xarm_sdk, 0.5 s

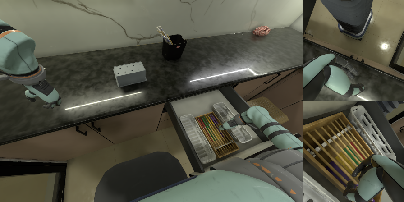R 223 -574 42, 10 -27 -96, 3 96 -26, 6, tips 15 26 90, 15 53 92, 5 36 62. L 430 267 378, 22 74 -63, 24 59 77, 21, tips 13 -23 104, 17 -56 106, 3 -56 105. Base. Camera 162 -24 682, 50 -19 -84, -28 -96 5
right.set_servo_cartesian([223.5, -573.8, 42.2, -164.6, 6.0, -179.9])
right.set_gripper_position(63)
right.move_thumb(14.6, 25.9, 90.0)
right.move_index(14.7, 52.6, 91.8)
right.move_middle(5.3, 36.4, 62.0)
left.set_servo_cartesian([429.8, 267.3, 377.9, 129.3, -3.0, 161.0])
left.set_gripper_position(221)
left.move_thumb(12.6, -22.6, 104.3)
left.move_index(17.5, -56.1, 105.6)
left.move_middle(3.1, -56.2, 105.4)
base.move(0.0, 0.0, 0.0)

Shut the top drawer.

right.set_servo_cartesian([222.2, -572.3, 61.6, -164.6, 5.9, -179.8])
right.set_gripper_position(64)
right.move_thumb(14.7, 26.0, 90.0)
right.move_index(14.7, 51.6, 91.7)
right.move_middle(4.8, 36.6, 61.5)
left.set_servo_cartesian([429.7, 267.4, 378.0, 129.3, -2.9, 161.0])
left.move_thumb(12.6, -22.7, 104.3)
left.move_index(17.5, -56.2, 105.6)
left.move_middle(3.1, -56.1, 105.4)
base.move(-0.1, -0.1, 0.0)
